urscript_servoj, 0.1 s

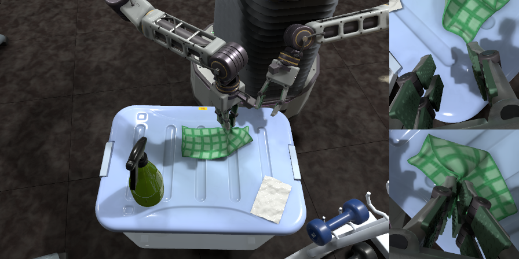R joints 34 54 -45 107 62 -90 14, 523 -280 492, 3 6 -100, 44 -90 -4, 7. L joints 60 22 -97 108 26 -59 59, 470 -128 461, 45 -41 -79, -66 -75 1, 44. Torso joints 13. Camera 1094 -486 1276, -57 11 -81, 17 98 1
servoj([0.6000, 0.9359, -0.7891, 1.8616, 1.0815, -1.5757, 0.2369]) # right
rq_move(239) # right
servoj([1.0500, 0.3905, -1.6889, 1.8813, 0.4511, -1.0250, 1.0366]) # left
rq_move(155) # left
set_torso([0.013])

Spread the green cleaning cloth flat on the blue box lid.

servoj([0.6355, 0.9576, -0.8161, 1.8535, 1.0834, -1.6318, 0.1089]) # right
rq_move(242) # right
servoj([1.0153, 0.2589, -1.6617, 1.7943, 0.4038, -1.1603, 1.1614]) # left
rq_move(173) # left
